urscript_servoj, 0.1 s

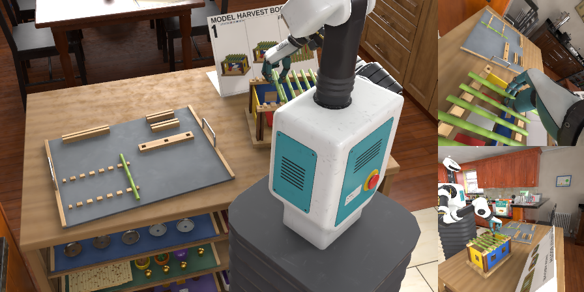R joints 26 51 88 79 -90 -47, 476 -435 196, 0 0 -100, 62 78 0, 8, tips 14 35 124, 24 58 126, 6 58 126, -10 42 58, -22 41 52. Torso joints 455. Base. Camera -414 649 1076, 56 -52 -64, -69 -72 -2
servoj([0.4499, 0.8843, 1.5411, 1.3729, -1.5738, -0.8142])
rq_move(235)
set_thumb([0.014, 0.035, 0.124])
set_index([0.024, 0.058, 0.126])
set_middle([0.006, 0.058, 0.126])
set_ring([-0.010, 0.042, 0.058])
set_little([-0.022, 0.041, 0.052])
set_torso([0.455])
set_base([0.000, 0.000, 0.0000])

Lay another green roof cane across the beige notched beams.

servoj([0.4388, 0.8776, 1.5429, 1.3635, -1.5606, -0.8100])
rq_move(255)
set_thumb([0.016, 0.044, 0.122])
set_index([0.023, 0.054, 0.125])
set_middle([0.006, 0.054, 0.124])
set_ring([-0.011, 0.042, 0.057])
set_little([-0.021, 0.041, 0.052])
set_base([0.000, 0.000, -0.0002])
